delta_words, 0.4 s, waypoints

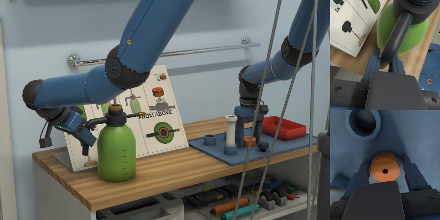R 280 571 1712, 0 100 0, 84 0 54, 66. L -221 465 1414, 45 71 54, 75 3 -66, 22. Base. Camera 594, 0 26 97, 100 1 0

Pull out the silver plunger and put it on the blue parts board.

R left 26 up 127 near 16 tipaway 1 ccw 2 tipleft 1 L right 0 tipaway 0 close 21 B500500500
